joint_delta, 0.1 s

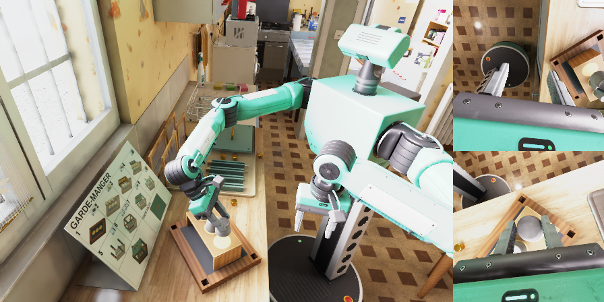R joints 87 2 -88 52 -57 90 89, 634 107 189, -46 37 -81, 63 77 0, 41. L joints 96 62 -77 118 -78 105 -71, 484 303 298, 0 -1 -100, 77 -64 0, 63. Torso joints 732. Base. Camera 896 623 837, -37 -74 -56, -90 43 4

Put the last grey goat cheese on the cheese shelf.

R494498498495497497495494 B500500500
